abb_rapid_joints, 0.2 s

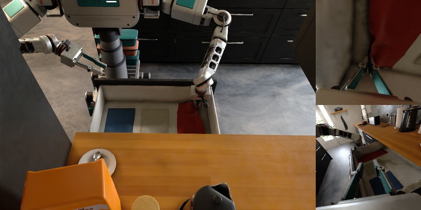R joints 61 46 -71 134 -129 39 3, 431 31 1035, 23 90 -36, 97 -26 -2, 36. L joints 64 73 -90 95 111 -94 -128, 401 540 737, -25 4 -97, 0 -100 -4, 3. Torso joints 288. Camera 1275 317 1791, -63 -1 -77, -1 100 0
T_ROB_R: MoveAbsJ [61.0,45.9,-70.6,133.7,-129.3,39.1,3.2], vmax, fine, tool0;
T_ROB_R: g_MoveTo 36.1;
T_ROB_L: MoveAbsJ [63.9,72.6,-89.7,94.6,111.2,-94.3,-128.3], vmax, fine, tool0;
T_ROB_L: g_MoveTo 2.5;
Set_torso [287.6];

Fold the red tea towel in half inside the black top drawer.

T_ROB_R: MoveAbsJ [61.0,45.9,-70.6,133.7,-129.2,39.1,3.2], vmax, fine, tool0;
T_ROB_L: MoveAbsJ [63.8,72.5,-89.8,95.0,111.1,-94.2,-127.8], vmax, fine, tool0;
T_ROB_L: g_MoveTo 5.1;
